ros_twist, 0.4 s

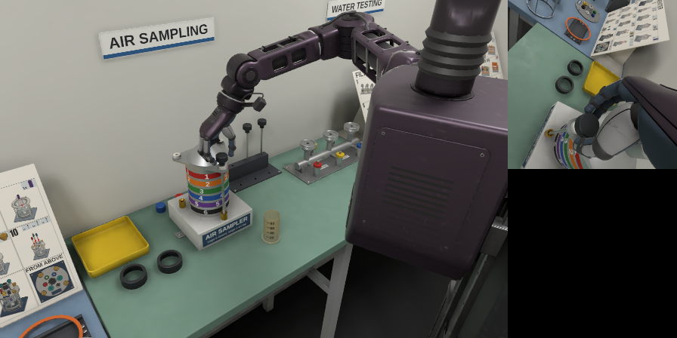R 467 -167 1028, -11 -15 -98, 59 78 -18, 32, tips 12 17 105, 20 61 105, 6 62 105, -8 34 52, -18 32 46. Base. Camera 47 478 1487, 39 -75 -54, -88 -47 1

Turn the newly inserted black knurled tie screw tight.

twist: {linear: {x: -0.001, y: 0.002, z: -0.001}, angular: {x: 0.02, y: 0.00, z: 2.06}}
gripper: {position: 0.025}
thumb: {thumb_x: 0.000, thumb_y: 0.015, thumb_z: 0.000}
index: {index_x: -0.001, index_y: -0.012, index_z: 0.000}
middle: {middle_x: 0.000, middle_y: -0.013, middle_z: 0.000}
ring: {ring_x: 0.001, ring_y: 0.000, ring_z: 0.005}
little: {little_x: 0.000, little_y: 0.000, little_z: 0.004}
cmd_vel: {linear: {x: 0.000, y: 0.000}, angular: {z: 0.000}}
